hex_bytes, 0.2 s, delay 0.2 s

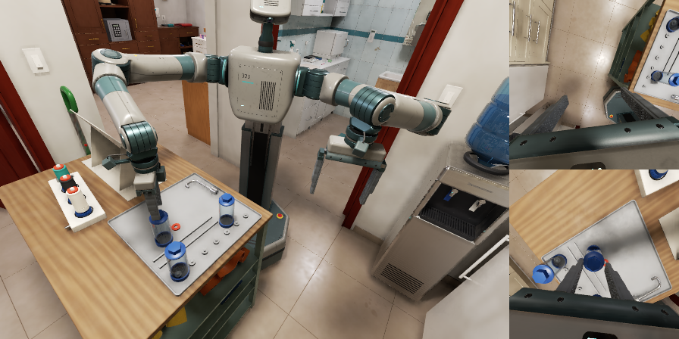R -268 563 516, 0 100 0, -22 0 98, 52. L 269 429 489, 0 100 0, -97 0 24, 128. Base. Camera 727, 5 60 80, 100 -8 0

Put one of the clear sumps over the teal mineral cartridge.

7F97FE83080080080097D800800800800800800000800800800
